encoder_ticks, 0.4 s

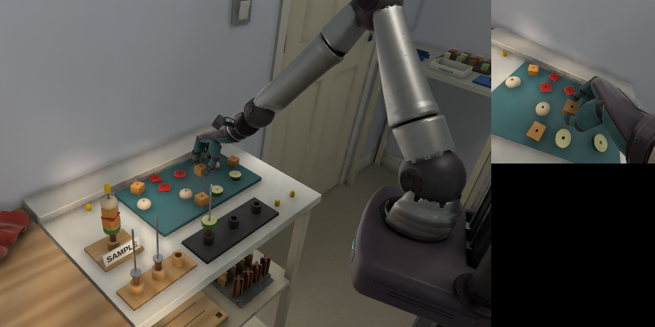R joints 39 45 27 107 16 -6 -15, 592 -92 71, 11 29 -95, 93 -36 0, 13, tips 15 27 124, 15 65 125, 6 44 66, -10 40 59, -21 39 53. Torso joints 680. Camera 158 738 710, 29 -78 -55, -91 -40 9
2493,2554,2358,3264,2229,1982,1879,13,15,27,124,15,65,125,6,44,66,-10,40,59,-21,39,53,680

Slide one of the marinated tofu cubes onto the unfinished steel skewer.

2353,2342,2292,3413,2343,1991,1946,0,15,36,121,16,55,122,6,44,64,-10,41,57,-21,40,52,680
